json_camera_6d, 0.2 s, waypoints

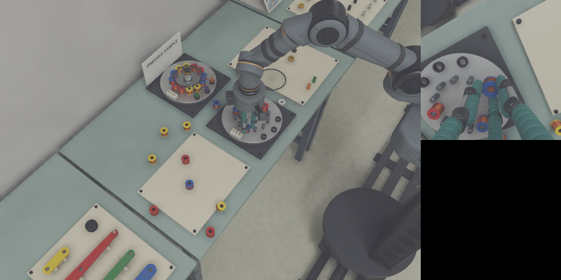R 125 -49 1337, 4 55 84, -38 78 -50, 26. Base. Camera 2035, -2 -55 -84
{"arm": {"position": [0.125, -0.049, 1.337], "rotation": [0.924, 0.299, -0.236, -0.380, 0.781, -0.495], "gripper": 0.026}, "base": [0.000, 0.000, 0.000]}

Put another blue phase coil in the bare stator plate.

{"arm": {"position": [0.105, -0.086, 1.361], "rotation": [0.925, 0.304, -0.229, -0.380, 0.782, -0.495], "gripper": 0.017}, "base": [0.000, 0.000, 0.000]}
